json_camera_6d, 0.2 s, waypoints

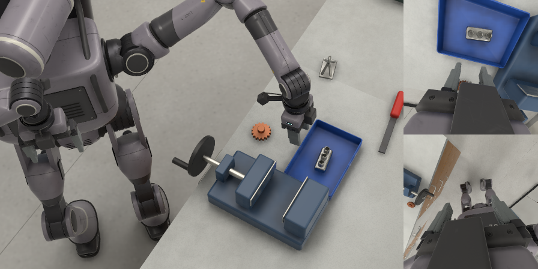R -326 35 1387, 9 52 85, -97 23 -4, 94. L 260 -4 1647, 18 56 81, -47 77 -43, 45. Camera 1507, -9 -52 -85
{"right": {"position": [-0.326, 0.035, 1.387], "rotation": [0.214, 0.823, -0.527, -0.973, 0.228, -0.040], "gripper": 0.094}, "left": {"position": [0.260, -0.004, 1.647], "rotation": [0.862, 0.307, -0.403, -0.474, 0.770, -0.428], "gripper": 0.045}}

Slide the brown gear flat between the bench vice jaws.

{"right": {"position": [-0.326, 0.035, 1.387], "rotation": [0.214, 0.822, -0.527, -0.973, 0.228, -0.040], "gripper": 0.094}, "left": {"position": [0.219, -0.026, 1.665], "rotation": [0.851, 0.368, -0.374, -0.508, 0.757, -0.411], "gripper": 0.045}}
